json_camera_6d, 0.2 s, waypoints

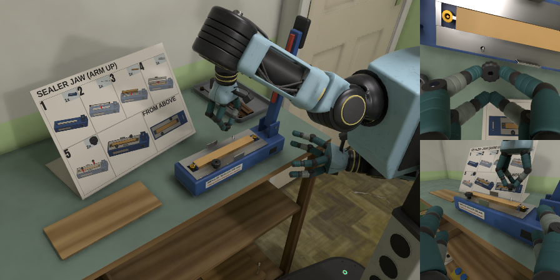R 233 36 1048, -98 -13 13, 18 -60 78, 112, tips 19 -66 131, 19 66 131, -19 66 131, -19 -66 131. L 35 -55 1120, -5 79 62, -65 44 -62, 18, tips 18 18 130, 19 -17 130, -19 -6 127, -19 5 127. Base. Camera 757, 4 -79 -62
{"right": {"position": [0.233, 0.036, 1.048], "rotation": [0.023, -0.786, -0.618, 0.185, -0.604, 0.775], "gripper": 0.112, "thumb": [0.019, -0.066, 0.131], "index": [0.019, 0.066, 0.131], "middle": [-0.019, 0.066, 0.131], "ring": [-0.019, -0.066, 0.131]}, "left": {"position": [0.035, -0.055, 1.120], "rotation": [0.758, 0.432, -0.488, -0.650, 0.444, -0.617], "gripper": 0.018, "thumb": [0.018, 0.018, 0.130], "index": [0.019, -0.017, 0.130], "middle": [-0.019, -0.006, 0.127], "ring": [-0.019, 0.005, 0.127]}, "base": [0.000, 0.000, 0.000]}

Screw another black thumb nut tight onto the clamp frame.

{"right": {"position": [0.233, 0.037, 1.048], "rotation": [0.023, -0.785, -0.619, 0.185, -0.606, 0.774], "gripper": 0.112, "thumb": [0.019, -0.066, 0.131], "index": [0.019, 0.066, 0.131], "middle": [-0.019, 0.066, 0.131], "ring": [-0.019, -0.066, 0.131]}, "left": {"position": [0.054, -0.043, 1.123], "rotation": [0.781, 0.406, -0.474, -0.623, 0.462, -0.631], "gripper": 0.004, "thumb": [0.018, 0.004, 0.125], "index": [0.019, 0.006, 0.120], "middle": [-0.019, 0.005, 0.122], "ring": [-0.019, -0.005, 0.122]}, "base": [0.000, 0.000, 0.000]}
